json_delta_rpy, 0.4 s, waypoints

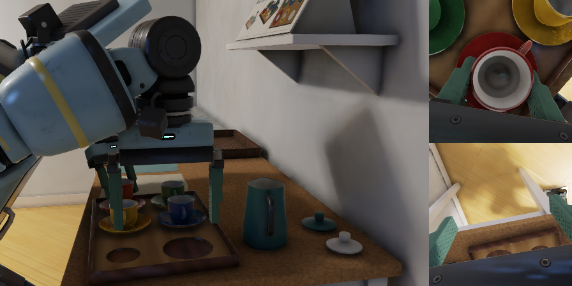R 392 -531 181, 0 0 -100, -100 0 0, 110. L 321 -37 62, 24 -40 -88, -86 -50 0, 58. Base. Camera 352 -1037 378, 19 96 -20, 98 -20 0

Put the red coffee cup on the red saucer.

{"left": {"position": {"x": -0.4, "y": 0.1, "z": -10.4}, "grip": 0.48}, "base": {"forward": -0.2, "left": -0.1, "turn_left": 0.0}}
